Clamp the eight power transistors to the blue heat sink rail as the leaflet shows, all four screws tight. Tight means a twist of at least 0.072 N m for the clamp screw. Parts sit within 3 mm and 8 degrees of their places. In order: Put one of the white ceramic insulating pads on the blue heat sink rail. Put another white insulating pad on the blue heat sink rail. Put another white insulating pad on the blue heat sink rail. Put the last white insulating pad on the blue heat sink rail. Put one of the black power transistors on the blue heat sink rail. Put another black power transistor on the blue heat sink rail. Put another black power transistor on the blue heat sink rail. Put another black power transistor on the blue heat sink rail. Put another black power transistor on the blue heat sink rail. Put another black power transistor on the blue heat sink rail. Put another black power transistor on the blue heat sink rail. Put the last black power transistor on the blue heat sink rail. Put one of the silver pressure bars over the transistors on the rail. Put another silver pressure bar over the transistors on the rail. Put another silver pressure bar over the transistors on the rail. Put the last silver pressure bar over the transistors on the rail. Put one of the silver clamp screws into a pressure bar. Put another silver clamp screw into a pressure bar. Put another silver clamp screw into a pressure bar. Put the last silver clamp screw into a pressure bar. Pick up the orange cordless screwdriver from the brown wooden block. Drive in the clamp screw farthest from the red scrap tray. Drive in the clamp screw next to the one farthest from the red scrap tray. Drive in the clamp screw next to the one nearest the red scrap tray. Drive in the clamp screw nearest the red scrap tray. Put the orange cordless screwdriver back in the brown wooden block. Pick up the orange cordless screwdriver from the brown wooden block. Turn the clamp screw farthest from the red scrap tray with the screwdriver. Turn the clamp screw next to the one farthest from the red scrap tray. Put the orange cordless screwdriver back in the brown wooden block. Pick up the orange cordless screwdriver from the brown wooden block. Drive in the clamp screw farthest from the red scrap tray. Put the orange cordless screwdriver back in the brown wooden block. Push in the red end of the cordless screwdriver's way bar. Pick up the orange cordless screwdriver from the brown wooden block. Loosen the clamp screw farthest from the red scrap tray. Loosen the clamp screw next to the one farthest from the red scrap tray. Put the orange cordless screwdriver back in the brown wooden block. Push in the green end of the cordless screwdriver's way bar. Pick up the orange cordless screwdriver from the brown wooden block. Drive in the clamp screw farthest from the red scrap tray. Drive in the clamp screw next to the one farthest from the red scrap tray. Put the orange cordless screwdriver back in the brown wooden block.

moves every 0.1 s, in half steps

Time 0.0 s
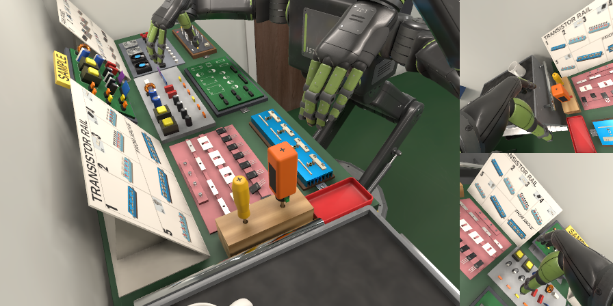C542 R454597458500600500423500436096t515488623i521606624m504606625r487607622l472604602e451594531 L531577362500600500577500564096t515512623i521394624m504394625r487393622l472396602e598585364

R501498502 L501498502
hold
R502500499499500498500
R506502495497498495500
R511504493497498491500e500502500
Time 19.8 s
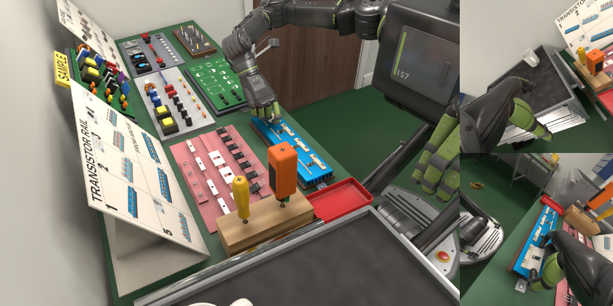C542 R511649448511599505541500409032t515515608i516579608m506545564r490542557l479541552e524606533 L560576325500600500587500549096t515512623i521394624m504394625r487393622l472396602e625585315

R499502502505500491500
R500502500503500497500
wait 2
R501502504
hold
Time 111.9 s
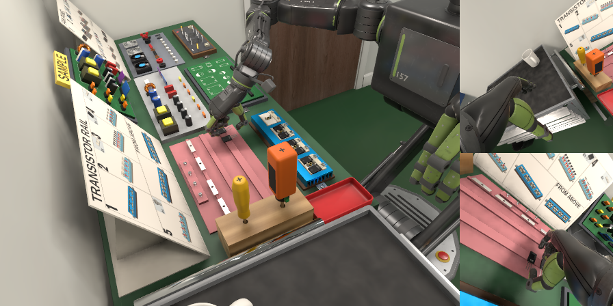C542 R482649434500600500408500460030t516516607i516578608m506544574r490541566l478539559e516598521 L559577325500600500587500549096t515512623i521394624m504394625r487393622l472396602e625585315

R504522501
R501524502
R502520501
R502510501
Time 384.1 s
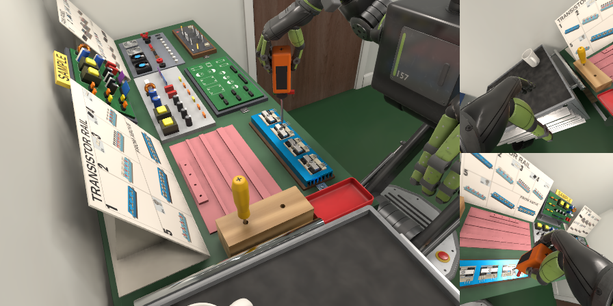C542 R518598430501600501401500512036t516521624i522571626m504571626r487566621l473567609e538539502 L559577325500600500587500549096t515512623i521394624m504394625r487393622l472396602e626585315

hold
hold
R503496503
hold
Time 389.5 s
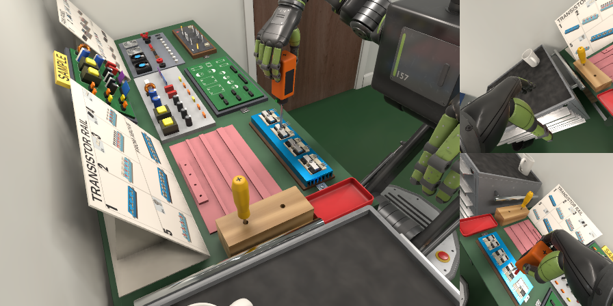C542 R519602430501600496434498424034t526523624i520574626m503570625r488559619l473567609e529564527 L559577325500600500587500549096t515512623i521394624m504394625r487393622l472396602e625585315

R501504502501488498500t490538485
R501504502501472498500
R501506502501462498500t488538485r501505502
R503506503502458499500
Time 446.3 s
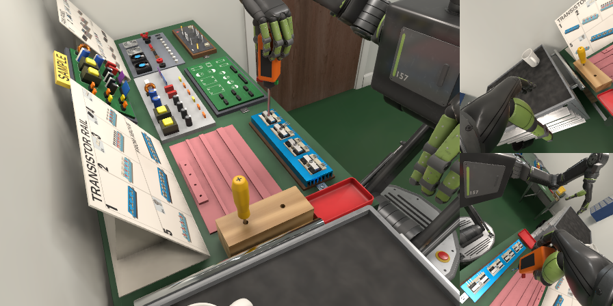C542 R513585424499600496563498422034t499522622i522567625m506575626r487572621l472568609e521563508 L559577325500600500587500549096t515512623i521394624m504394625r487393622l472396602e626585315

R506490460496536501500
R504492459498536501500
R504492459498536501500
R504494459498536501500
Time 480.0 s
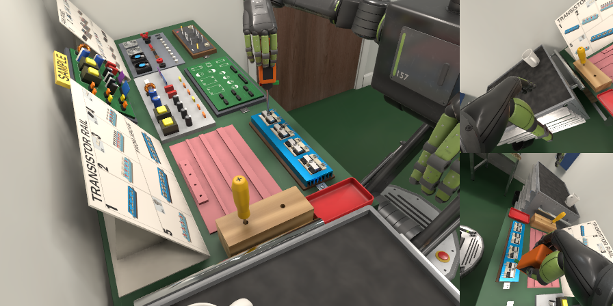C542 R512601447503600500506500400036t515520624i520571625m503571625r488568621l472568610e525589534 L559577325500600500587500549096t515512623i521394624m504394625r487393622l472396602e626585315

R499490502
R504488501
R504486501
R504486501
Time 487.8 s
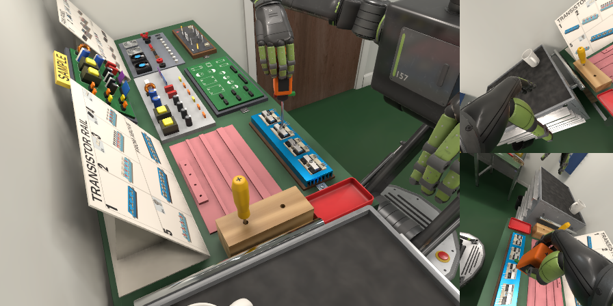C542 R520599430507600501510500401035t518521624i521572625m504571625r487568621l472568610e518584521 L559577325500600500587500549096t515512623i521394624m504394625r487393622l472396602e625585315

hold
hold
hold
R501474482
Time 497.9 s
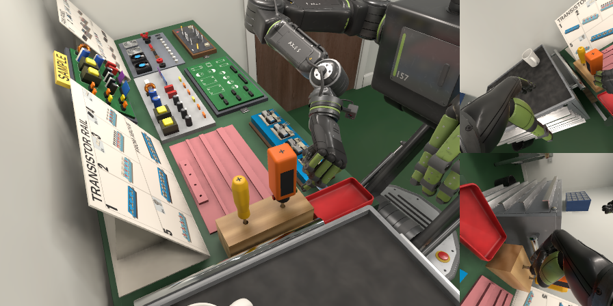C542 R523629364438571466543494410000t521544580i517547624m506544575r490540566l478538560e512583471 L559577325500600500587500549096t515512623i521394624m504394625r487393622l472396602e626585315

R493498502
R487496500
R489496501
R494496500
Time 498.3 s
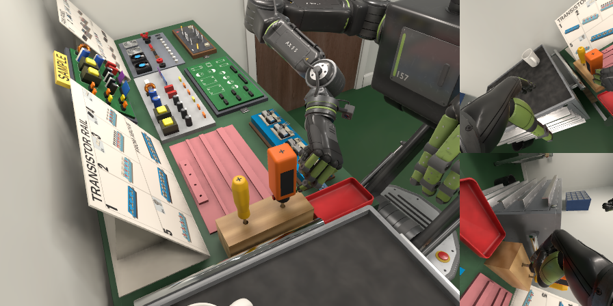C542 R521629364438571466543494410000t521544580i517547624m506544575r490540566l478538560e512583471 L559577325500600500587500549096t515512623i521394624m504394625r487393622l472396602e626585315

R494496500
R492496500
R490496499
R490496499i500502501
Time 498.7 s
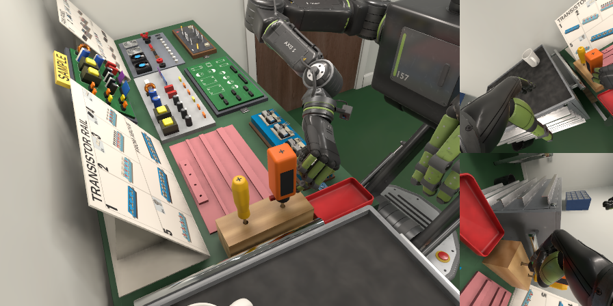C542 R519629363438571466543494410000t521544580i517547624m506544575r490540566l478538560e512583471 L559577325500600500587500549096t515512623i521394624m504394625r487393622l472396602e626585315

R494498500
R498500501i500501500
hold
R499498502i500498499
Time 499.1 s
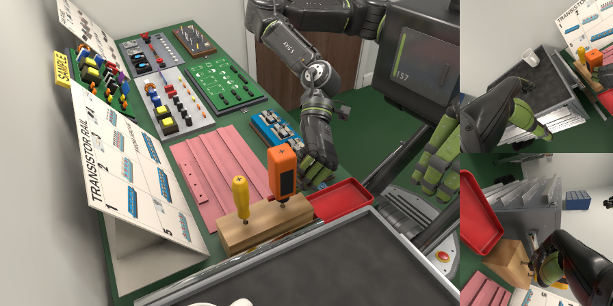C542 R519629363438571466543494410000t521544580i517548624m506544575r490540566l478538560e512583471 L559577325500600500587500549096t515512623i521394624m504394625r487393622l472396602e626585315

Ri500499500
Ri500499500
Ri500499500
R501498502i500501500
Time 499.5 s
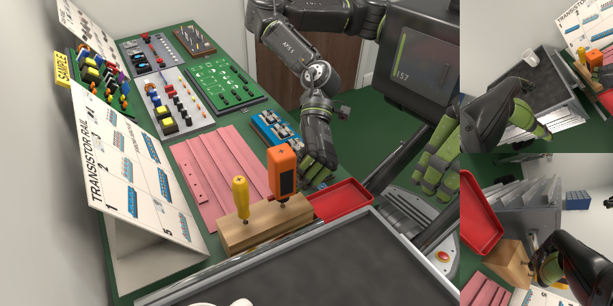C542 R519629363438571466543494410000t521544580i517547624m506544575r490540566l478538560e512583471 L559577325500600500587500549096t515512623i521394624m504394625r487393622l472396602e626585315

R513498506
R526496512e503492497
R531492528
R530486547501504496500i500502501
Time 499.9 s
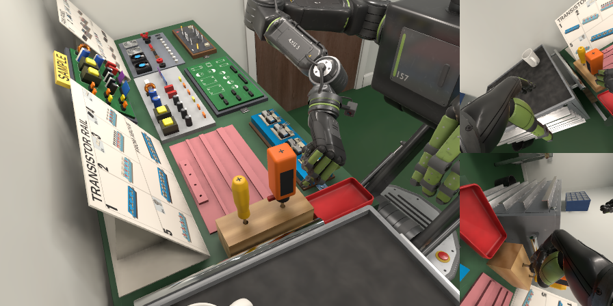C542 R524628367438571466542494410000t521544580i518546624m506544575r490540566l478538560e512582472 L559577324500600500587500549096t515512623i521394624m504394625r487393622l472396602e625585315

R527486569504508487500
R523488584507512477500
R520492594509512471500i499501500
R516494599509514471500
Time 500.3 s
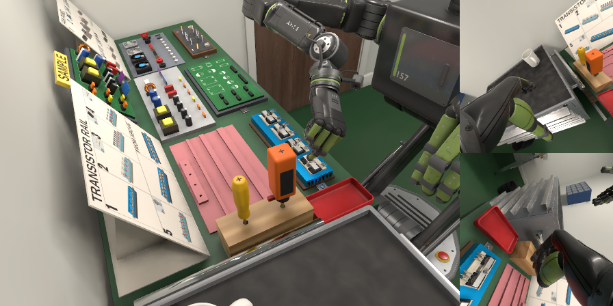C542 R529626385449582475533492406000t521544580i517546624m506544575r490540566l478538560e511580485 L559577325500600500587500549096t515512623i521394624m504394625r487393622l472396602e625585315

R509496603509514471500e508492592
R502498605511514472500e513494602
R500502604511514472500e519504604
R498504602509514471500
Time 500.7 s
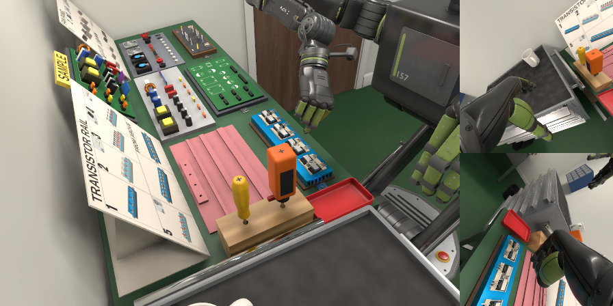C542 R530627408465593485521492403000t521544580i518546624m506544575r490540566l478538560e514579507 L559577325500600500587500549096t515512623i521394624m504394625r487393622l472396602e626585315

R495508599509514469500
R492514596511512470500
R488518597511512472500
R485522598510512474500
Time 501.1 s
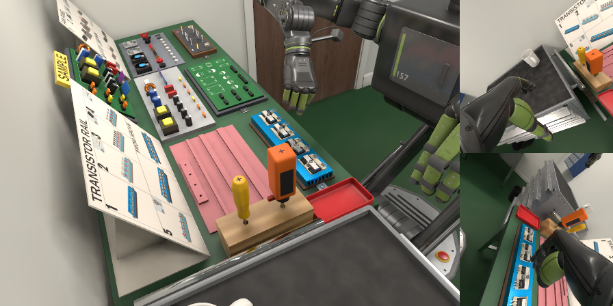C542 R529631430485599493510495401000t521544580i518546624m506544575r490540566l478538560e522586529 L559577325500600500587500549096t515512623i521394624m504394625r487393622l472396602e625585315

R485526598506510481500
R484528595503506489500
R478534587
R472542577
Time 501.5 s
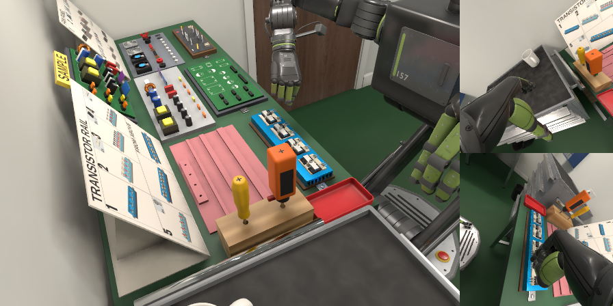C542 R525638450492600495507496400000t521544580i518546624m506544575r490540566l478538560e537596547 L559576325500600500587500549096t515512623i521394624m504394625r487393622l472396602e625585315

R473542561
R478534539
R486518519
R496504505
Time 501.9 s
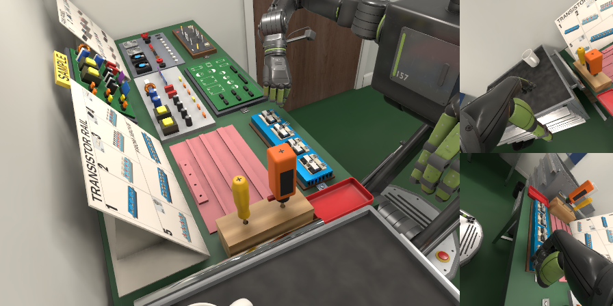C542 R521644457492600496507496400000t521544580i518546624m506544575r490540566l478538560e545599554 L559576325500600500587500549096t515512623i521394624m504394625r487393622l472396602e625585315

hold
hold
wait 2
R501498496
hold
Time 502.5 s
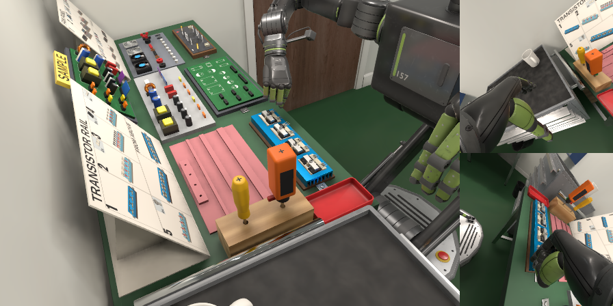C542 R521644457492600496507497400000t521544580i518546624m506544575r490540566l478538560e545599553 L559576325500600500587500549096t515512623i521394624m504394625r487393622l472396602e625585315

hold
hold
R494504498
R490510497501500498500
R490510497
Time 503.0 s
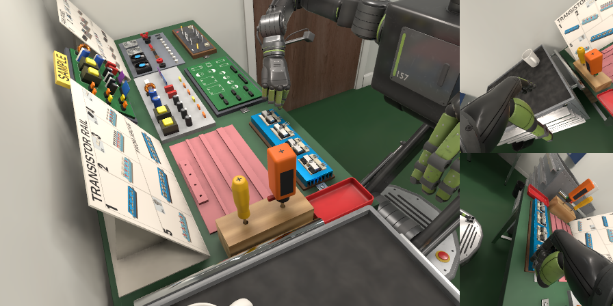C542 R519646456492600496507497400000t521544580i518546624m506544575r490540566l478538560e544599553 L559576325500600500587500549096t515512623i521394624m504394625r487393622l472396602e625585315

R494506498
R494500498
R494498498
R496498499
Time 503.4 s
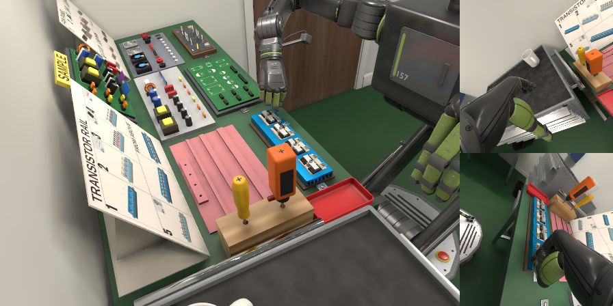C542 R518646456493600496506497400000t521544580i518546624m506544575r490540566l478538560e543599552 L559576325500600500587500549096t515512623i521394624m504394625r487393622l472396602e625585315

R498498499i500502501
R498498499
R498498499
R499498498
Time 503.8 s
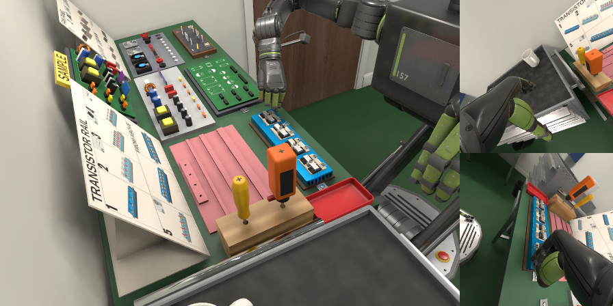C542 R517646456493600496507497400000t521544580i518547624m506544575r490540566l478538560e542599552 L559576325500600500587500549096t515512623i521394624m504394625r487393622l472396602e625585315

hold
hold
R500498500
Ri499501500
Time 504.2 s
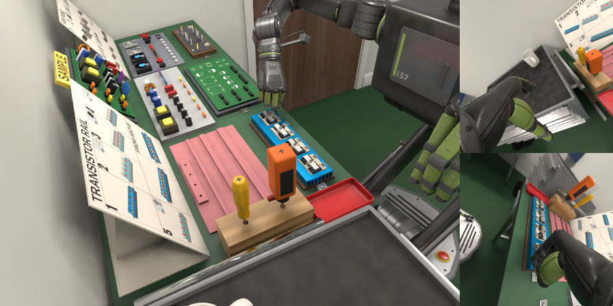C542 R517646455493600496507497400000t521544580i518547624m506544575r490540566l478538560e542599551 L559576325500600500587500549096t515512623i521394624m504394625r487393622l472396602e625585315

hold
hold
hold
Ri499503501
hold
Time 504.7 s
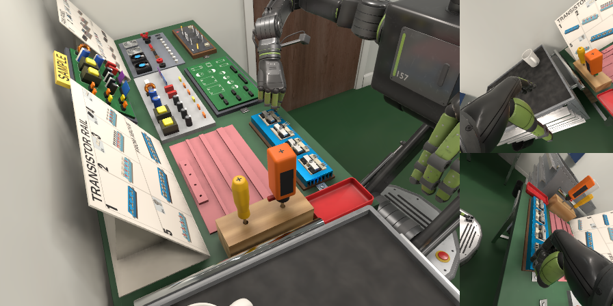C542 R517646455493600496507497400000t521544580i517546624m506544575r490540566l478538560e542599551 L559576325500600500587500549096t515512623i521394624m504394625r487393622l472396602e625585315

Ri499503501
Ri499503501
Ri499503501
hold
Ri499503501
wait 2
Ri499504501
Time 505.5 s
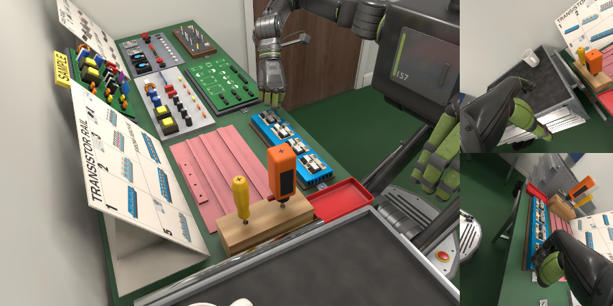C542 R517646456493600496507497400000t521544580i517547624m506544575r490540566l478538560e542599551 L559576325500600500587500549096t515512623i521394624m504394625r487393622l472396602e625585315

hold
hold
hold
hold
R506494502i499505502
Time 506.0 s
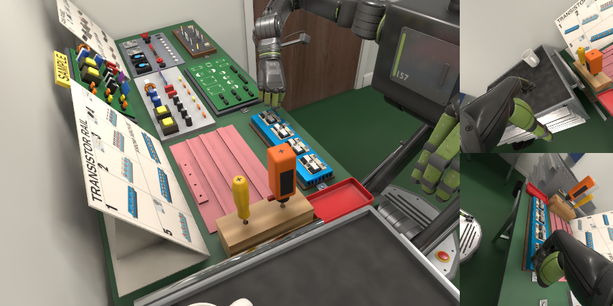C542 R517646456493600496507497400000t521544580i517547624m506544575r490540566l478538560e542599551 L559576325500600500587500549096t515512623i521394624m504394625r487393622l472396602e625585315

R511490503
R522486490
R531484472i500498500
R537488453i501497499
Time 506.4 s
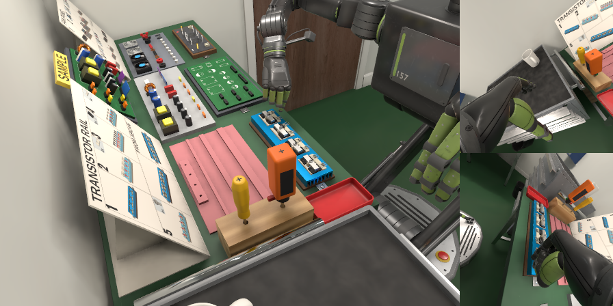C542 R521644453493600496507497400000t521544580i517552626m506544575r490540566l478538560e541598551 L559576325500600500587500549096t515512623i521394624m504394625r487393622l472396602e625585315

R536494442e454478459
R528502444i500499500
R513504456
R507506477
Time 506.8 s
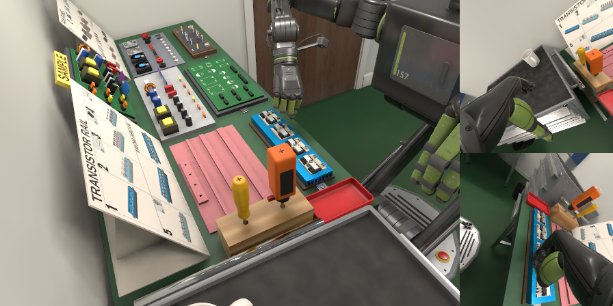C542 R527644441493600497507497400000t521544580i517547624m506544575r490540566l478538560e531595542 L559577325500600500587500549096t515512623i521394624m504394625r487393622l472396602e626585315

hold
hold
hold
hold
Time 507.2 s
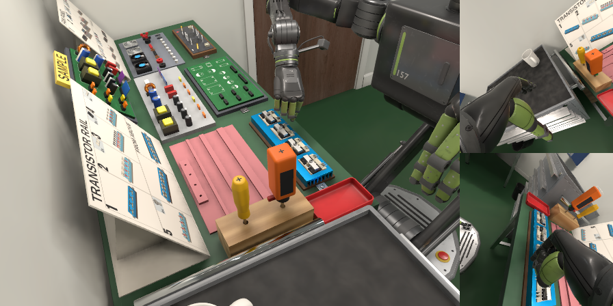C542 R527644441493600496507497400000t521544580i517548624m506544575r490540566l478538560e530595541 L559577325500600500587500549096t515512623i521394624m504394625r487393622l472396602e626585315

hold
hold
hold
R501498502
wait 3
R499502498501498502500
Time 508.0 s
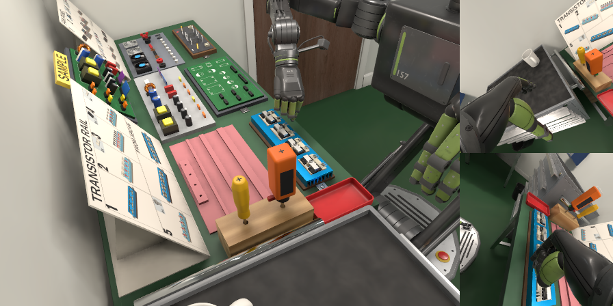C542 R527644441493600496507497400000t521544580i517548624m506544575r490540566l478538560e531595542 L559577325500600500587500549096t515512623i521394624m504394625r487393622l472396602e626585315

R497506495
R495508494
R495506496
R494502498
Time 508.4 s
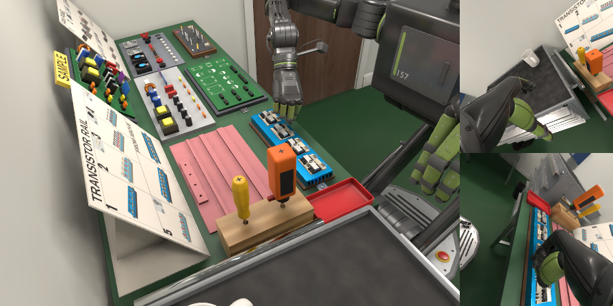C542 R525646440492600497507498400000t521544580i517548624m506544575r490540566l478538560e529595540 L559577325500600500587500549096t515512623i521394624m504394625r487393622l472396602e626585315

R496500499
R499500498
hold
R498498499
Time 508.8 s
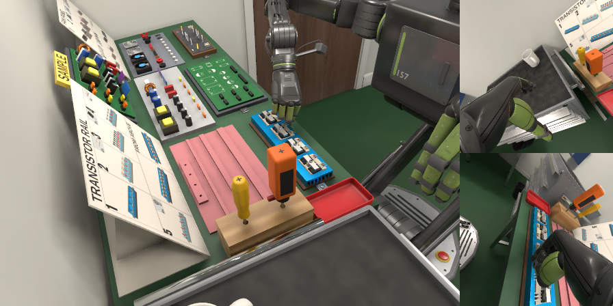C542 R525647439492600497507498400000t521544580i517548624m506544575r490540566l478538560e529595540 L559577325500600500587500549096t515512623i521394624m504394625r487393622l472396602e626585315

R498498499
hold
R501500498
hold
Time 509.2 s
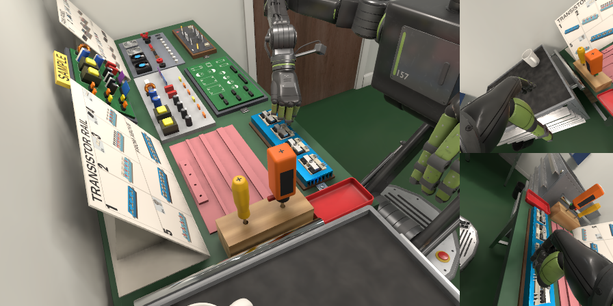C542 R525647439492600497507497400000t521544580i517547624m506544575r490540566l478538560e528595539 L559577325500600500587500549096t515512623i521394624m504394625r487393622l472396602e626585315

hold
hold
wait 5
R507494504i500502501
R511488505
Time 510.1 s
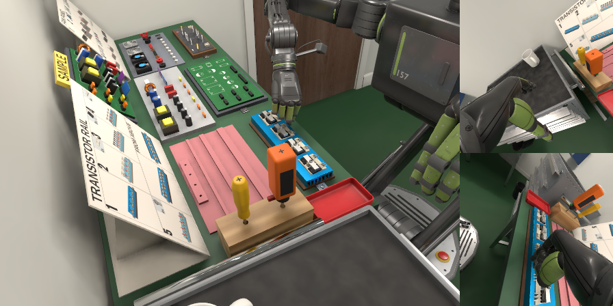C542 R525646439492600497507498400000t521544580i517549625m506544575r490540566l478538560e529595540 L559577325500600500587500549096t515512623i521394624m504394625r487393622l472396602e626585315

R509470497500496500500
R501452482501490498500i500499500
R482452457503482497500e463470449
R463462435504472493500e447470419
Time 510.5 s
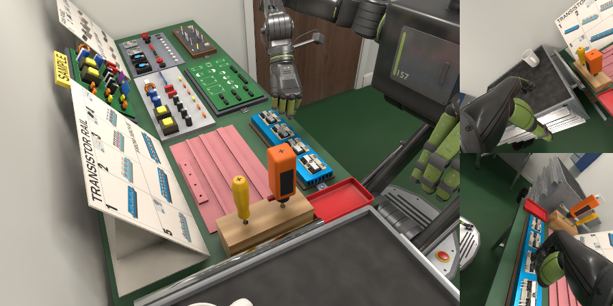C542 R523637433494600498518499402000t521544580i517547624m506544575r490540566l478538560e525591535 L559576325500600500587500549096t515512623i521394624m504394625r487393622l472396602e626585315

R449474426504468493500e446478408
R442484430504470493500
R449490447504474495500
R467494465501480496500
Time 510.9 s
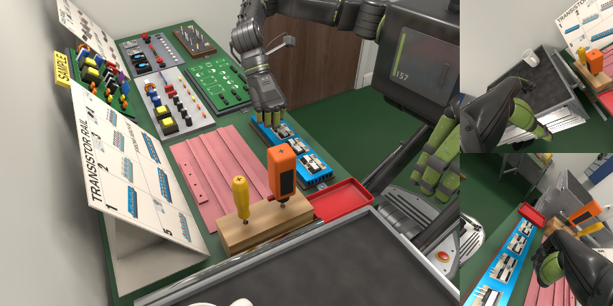C542 R512634419500600500539500408000t521544580i517547624m506544575r490540566l478538560e514588515 L559577325500600500587500549096t515512623i521394624m504394625r487393622l472396602e625585315

R484496485
R495498496
R499498502499500502500
hold
R502498501i500501500
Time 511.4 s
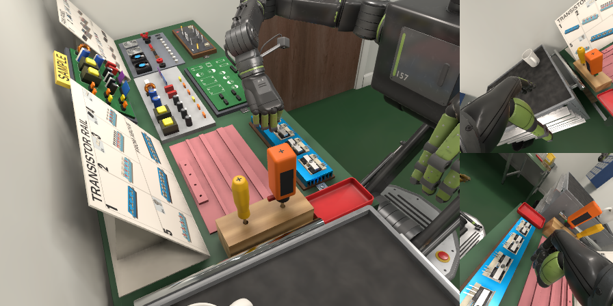C542 R511634418500600500541500409000t521544580i517547624m506544575r490540566l478538560e513589512 L559577325500600500587500549096t515512623i521394624m504394625r487393622l472396602e626585315

Rt500500508i499509503m500500504r500500501
Rt498492529i499528505m499501520r500498513l500499505
R501498502t496467542i501544502m498522541r499508537l500501526
Rt495449532i503540498m498555543r498544552l497525545
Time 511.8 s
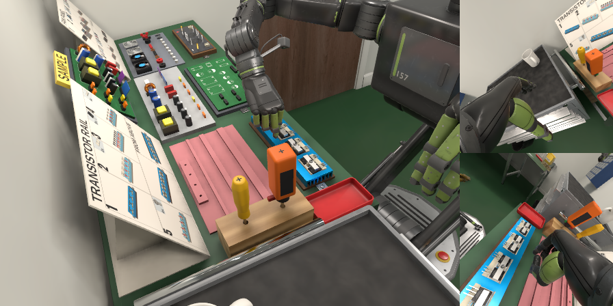C542 R511634418500600500541500409011t519535610i517575629m505547599r490538584l479536570e513589512 L559577325500600500587500549096t515512623i521394624m504394625r487393622l472396602e626585315

Rt497456514i502529496m499552527r498561539l493560536
Rt498474500i503519496m500536508r499550515l494561513
Rt499489498m500517500r500526500l499535497
Rm500508499r500512498l501512496
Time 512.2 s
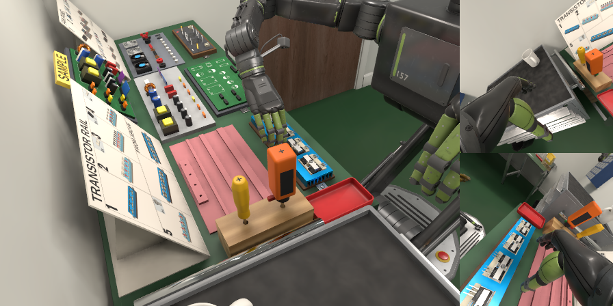C542 R511634418500600500541500409096t515489623i520605625m504603626r488601623l471599605e513589512 L559577325500600500587500549096t515512623i521394624m504394625r487393622l472396602e626585315

Rl501505498
Rl500504498
R502490501t500508501i500491501m500492500r500492500l500496502
R501466496t500512501m500488500r500488500l500492504
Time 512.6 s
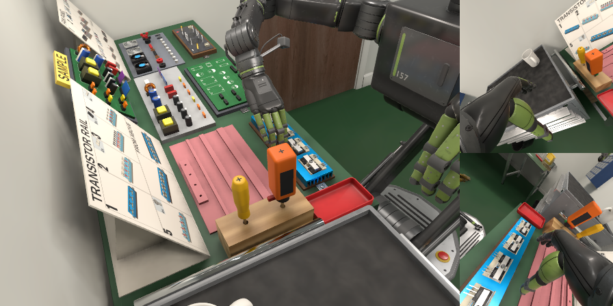C542 R511634418500600500541500409096t515490623i521603625m504604625r488604622l472602603e513589512 L559577325500600500587500549096t515512623i521394624m504394625r487393622l472396602e626585315

R500440492500502500500t500508501i500493501m500495500r500495500l500496502
R499418481500504500500r500496500l500498501e500458473
R500404471502504501500t500509501i500494501m500498500e500450460
R502404459502504501500t500502500i501500500m500499500e499454449
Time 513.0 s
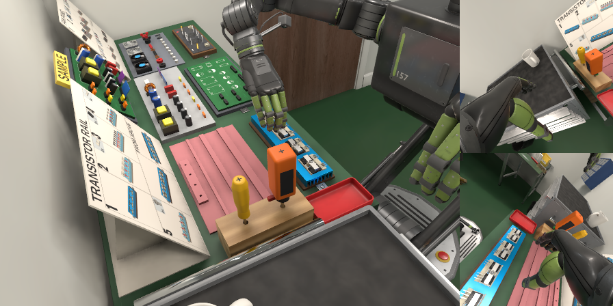C542 R510617414500600500539501408082t515500625i521595626m504598625r488595622l473595607e513581507 L559577325500600500587500549096t515512623i521394624m504394625r487393622l472396602e626585315

R504408445500504500500t500509501i500497500m500497500e500452437
R506416433500504500500t500497499i500501499e504452426
R508426425500506500500e508456419
R510440419t500495499e512462414
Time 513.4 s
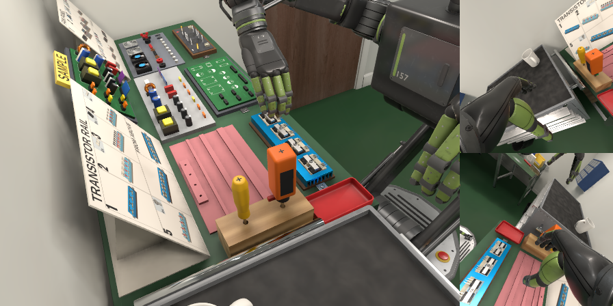C542 R511599399500600501535501406078t515501624i521594625m504595625r488595622l473595607e514571491 L559577325500600500587500549096t515512623i521394624m504394625r487393622l472396602e626585315

R510450411498504501500
R510460405498506501500
R509470402
R509484400499502502500
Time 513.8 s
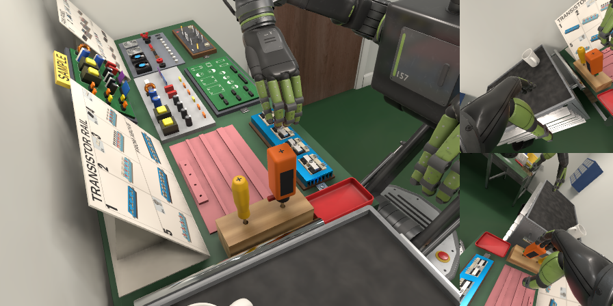C542 R513590378500600500532500405080t515500624i521594625m504595625r488595622l473595607e518565469 L559577325500600500587500549096t515512623i521394624m504394625r487393622l472396602e626585315

R509498407499502502500e539496399
R509508428
R506510454
R501506482
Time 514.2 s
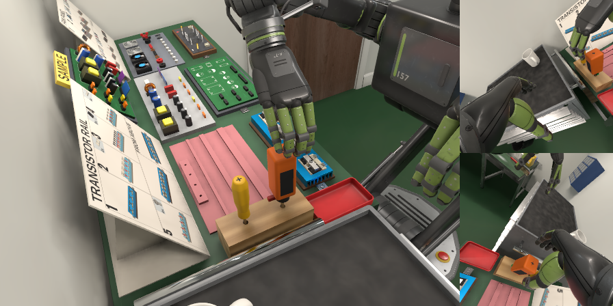C542 R515591361500600501532501405080t515500624i521594625m504595625r488595622l473595607e525566451 L560577324500600500587500549096t515512623i521394624m504394625r487393622l472396602e626585315

hold
R499498504
hold
hold
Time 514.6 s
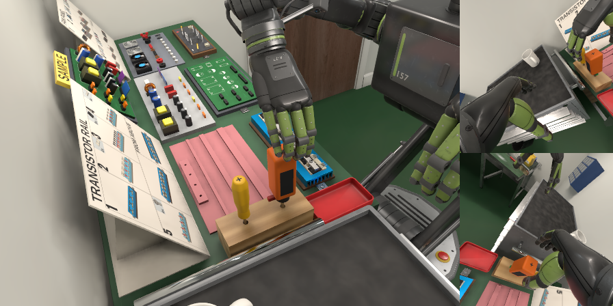C542 R514592360499600500532501405080t515500624i521594625m504595625r488595622l473595607e525566450 L559577325500600500587500549096t515512623i521394624m504394625r487393622l472396602e625585315

R498516501498502499500t500505500i500495500m500495500r500495500l500496502
R495536503499504498500
R496552505t500503500i500498500m500499500
R501558504t500501500i500499500m500498500
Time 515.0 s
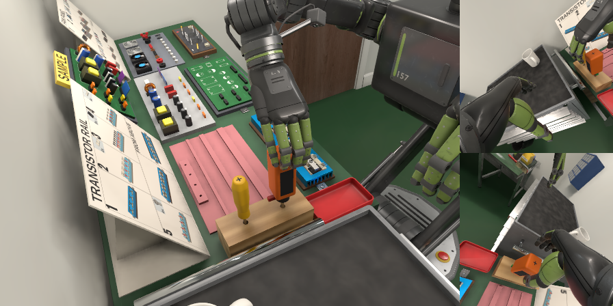C542 R514599360500600500530500405072t515504624i521590625m504591625r488590622l473591608e522570453 L559577325500600500587500549096t515512623i521394624m504394625r487393622l472396602e626585315

R503554503e486520511
R503546503
R501536502
R499524504
